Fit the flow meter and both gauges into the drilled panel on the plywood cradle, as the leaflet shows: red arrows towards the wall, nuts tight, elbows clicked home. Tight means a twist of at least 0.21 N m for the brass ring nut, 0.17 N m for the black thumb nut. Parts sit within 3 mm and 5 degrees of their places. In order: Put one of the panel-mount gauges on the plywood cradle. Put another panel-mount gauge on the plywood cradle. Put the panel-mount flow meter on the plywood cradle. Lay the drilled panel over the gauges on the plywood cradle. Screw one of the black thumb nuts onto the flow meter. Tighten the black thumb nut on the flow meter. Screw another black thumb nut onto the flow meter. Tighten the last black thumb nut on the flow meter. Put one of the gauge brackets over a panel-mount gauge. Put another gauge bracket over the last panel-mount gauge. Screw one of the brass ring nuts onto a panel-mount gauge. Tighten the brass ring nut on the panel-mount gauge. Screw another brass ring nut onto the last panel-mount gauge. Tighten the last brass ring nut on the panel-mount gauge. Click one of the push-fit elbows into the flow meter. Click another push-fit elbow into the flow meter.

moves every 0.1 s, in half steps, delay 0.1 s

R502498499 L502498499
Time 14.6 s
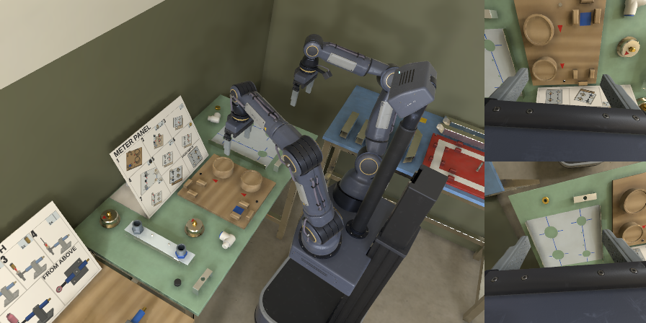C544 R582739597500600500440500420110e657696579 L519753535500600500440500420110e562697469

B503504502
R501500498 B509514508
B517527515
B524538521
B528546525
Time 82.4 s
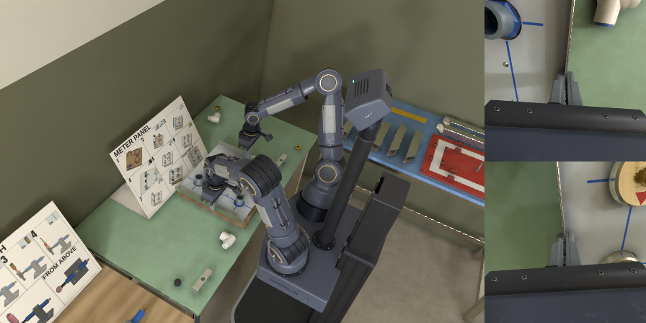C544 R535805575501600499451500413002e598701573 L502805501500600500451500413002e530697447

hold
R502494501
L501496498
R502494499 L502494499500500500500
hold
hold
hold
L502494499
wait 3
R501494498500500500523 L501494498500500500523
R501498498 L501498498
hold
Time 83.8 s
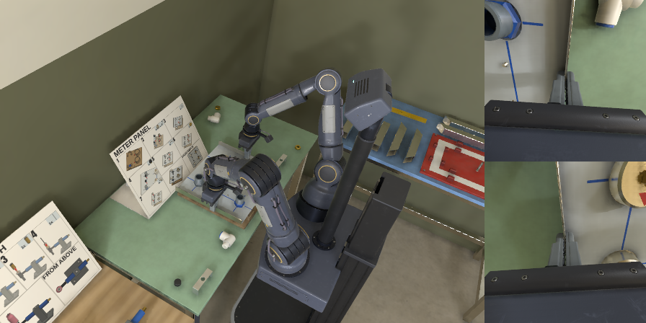C544 R535806575500600500451500413002e598701573 L502805502500600500451500413002e530697447

hold
L502500499
R502500499
hold
R502484499 L502484499
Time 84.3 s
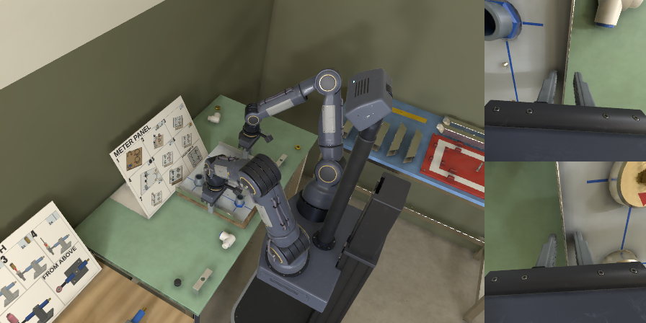C544 R535806575500600500451500413025e598701574 L502805502500600500451500413025e530697447

R502462501 L501464498
R493452512501494502500 L495450483500498500500
R482460529500488500500 L488450460499492498523
R464472553500476500500 L474462430499488498500
R445478573500462500523 L466474402500484500500
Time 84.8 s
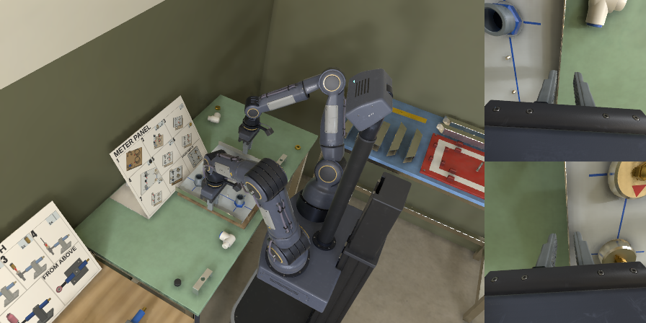C544 R532797580500600500457500410025e599701574 L500796496500600500454500411025e536696438

R430484584500448500500 L461488386500482500500
R418492586502438499500 L459498379500482500500
R411504578502434499500 L460508383498482501500
R400514570501430502500 L461514380498482501500
R395524561501432502500 L461522380498482501500
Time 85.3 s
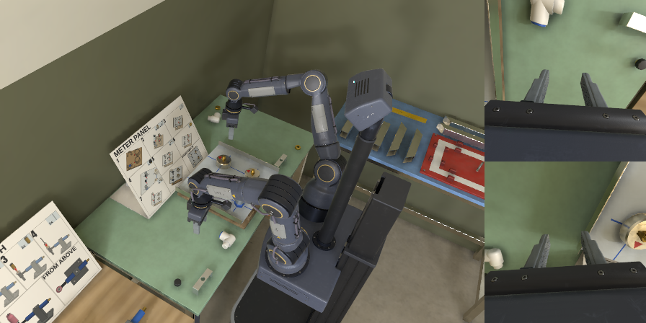C544 R511795601501600500508500400048e581715585 L489795466500600500469501405048e544696426

R394532549501438502500 L460528385498482501500
R395536539501448502500 L462534390498482501500
R401540531502458501500 L464538398500484500500
R417536521502472501500 L472538415500486500500
R439528512 L481532439499490502500
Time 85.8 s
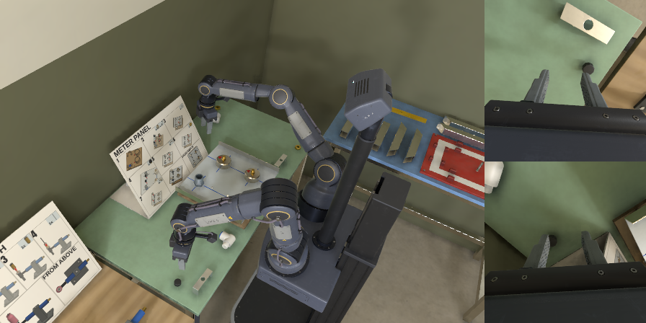C544 R486803613501600499551499414048e559736587 L479803440501600501483501401048e540697426

R463518507 L491522463499494502500
L498508486
R498500501
L502498501
hold
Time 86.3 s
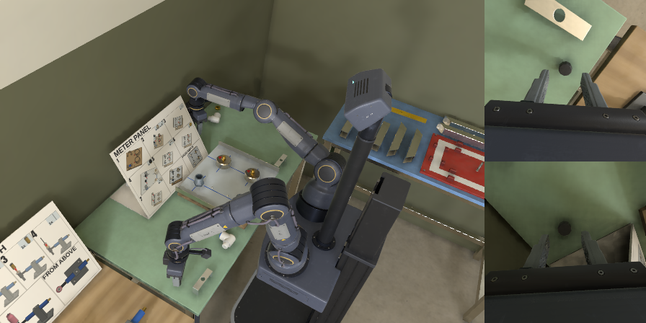C544 R477808615500600500555500416048e549748583 L476808431500600501488500401048e536698427

hold
hold
R504498501 L503498503
L504498505
hold
hold
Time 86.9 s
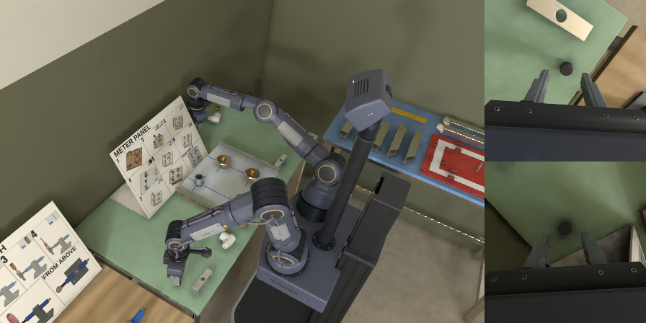C544 R477808615500600500555500416048e549748584 L477808432500600500488500401048e536698427

R504498499
R504502499
R504520501
R504542501
R504552501 L502498499
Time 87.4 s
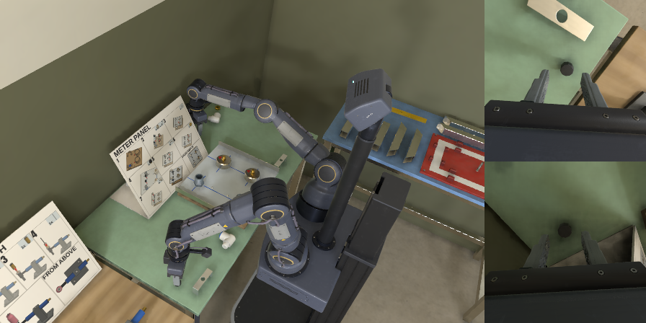C544 R477812615500600500555500416048e550749585 L477808432500600500488500401048e536698427

R502548499
R502528499
hold
hold
R502498499500500500460
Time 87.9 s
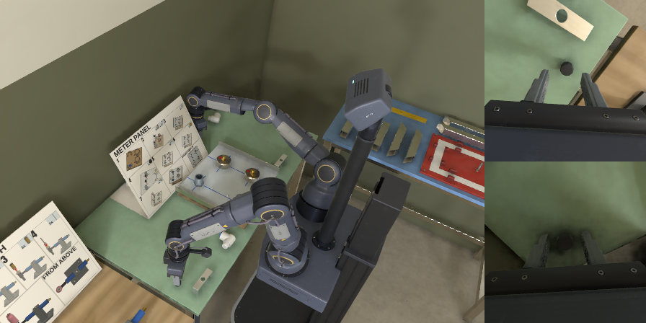C544 R477819615500600500555500416048e550751586 L477808432500600500488500401048e536698427

R502498499500500500460
R502498499500500500460
hold
hold
R504500499500500500463
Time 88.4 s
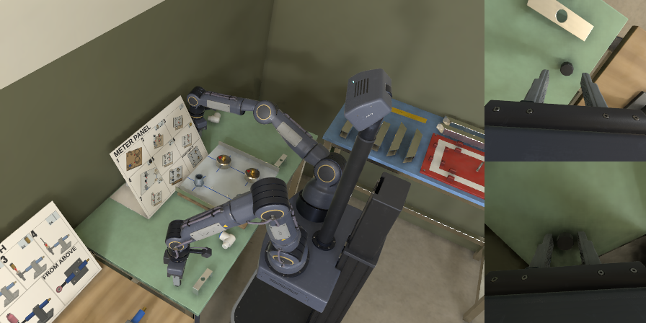C544 R477819615500600500555500416024e549751585 L477808432500600500488500401048e536698427

hold
hold
R502498499
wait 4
R502472499
R504442499
